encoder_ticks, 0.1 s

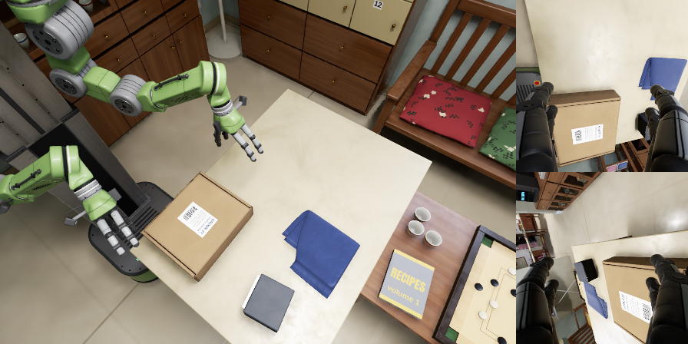R joints -41 -36 50 108 109 108 9, 452 -68 220, 72 -16 -68, -66 16 -73, 126, tips 19 -74 147, 18 74 146, -18 74 147, -18 -74 147. L joints 22 -20 82 59 57 -136 -148, 506 345 230, 26 0 -96, 96 1 26, 126, tips 18 74 147, 18 -74 147, -18 -74 147, -18 74 147. Torso joints 746. Base. Camera 904 -46 995, -33 40 -86, 80 61 -2
1577,1639,2615,3274,3287,3282,2154,126,19,-74,147,18,74,146,-18,74,147,-18,-74,147,2301,1819,2977,2725,2693,504,361,126,18,74,147,18,-74,147,-18,-74,147,-18,74,147,746,0,0,2048

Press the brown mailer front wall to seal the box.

1608,1639,2625,3271,3298,3278,2134,126,18,-74,147,18,74,146,-18,74,147,-18,-74,146,2312,1822,2962,2744,2695,504,354,126,18,74,147,18,-74,147,-18,-74,147,-18,74,147,746,0,0,2048
